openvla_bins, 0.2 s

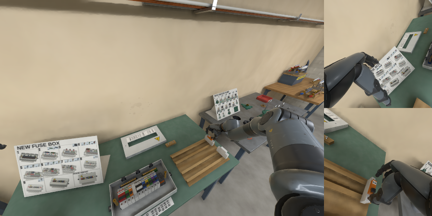R 391 215 858, 0 83 56, -32 -53 78, 36, tips 17 11 123, 27 82 125, 6 44 75, -13 40 66. L -545 158 307, 0 83 56, -1 56 -83, 96, tips 17 13 122, 29 -106 123, 6 -107 125, -18 -107 121. Base. Head -14 34. Camera 1605, 0 -83 -56

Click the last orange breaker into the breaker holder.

129 136 134 128 128 128 95 128 128 128 128 128 128 128 128 128 128 128 128 128 128 128 128 128 128 255 128 128 128 128 128 128 128 128 128 128 128 128 128 128 128 128 128
